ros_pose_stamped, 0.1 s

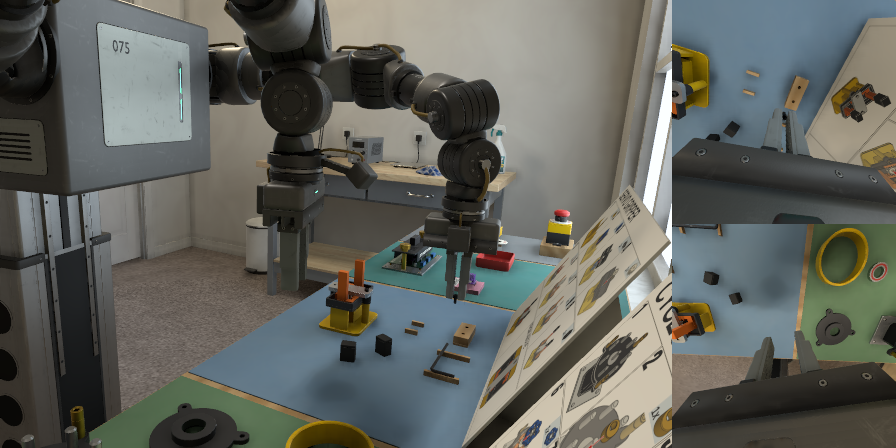R 440 -139 160, 0 0 -100, 11 -99 0, 30. L 629 89 87, 0 0 -100, 100 -6 0, 7. Base. Camera 654 -676 361, -28 93 -23, 95 30 4
right_pose: {position: {x: 0.4397, y: -0.1390, z: 0.1602}, orientation: {x: 0.998, y: 0.056, z: -0.001, w: 0.000}}
right_gripper: {position: 0.0301}
left_pose: {position: {x: 0.6289, y: 0.0887, z: 0.0875}, orientation: {x: 0.728, y: 0.686, z: 0.002, w: 0.001}}
left_gripper: {position: 0.0074}
base: {forward: 0.0000, left: 0.0000, turn_left: 0.000}

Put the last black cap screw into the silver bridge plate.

right_pose: {position: {x: 0.4398, y: -0.1385, z: 0.1600}, orientation: {x: 0.998, y: 0.056, z: 0.000, w: 0.001}}
left_pose: {position: {x: 0.6008, y: 0.0898, z: 0.1053}, orientation: {x: 0.665, y: 0.747, z: -0.002, w: 0.000}}
left_gripper: {position: 0.0002}
base: {forward: 0.0001, left: 0.0000, turn_left: 0.000}
